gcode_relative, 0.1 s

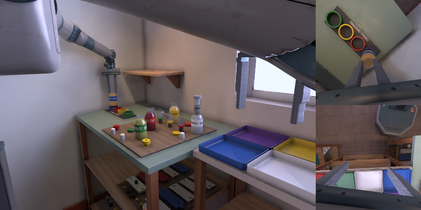R 541 -323 252, 0 0 -100, 0 100 0, 128. L 449 840 147, 0 -1 -100, -92 40 0, 33. Base. Camera 133 -619 374, 41 88 -23, 90 -43 -3

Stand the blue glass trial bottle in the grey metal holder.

T2 G91 G1 X0.0 Y0.0 Z0.0 A0.0 B0.0 C0.0 S23.5
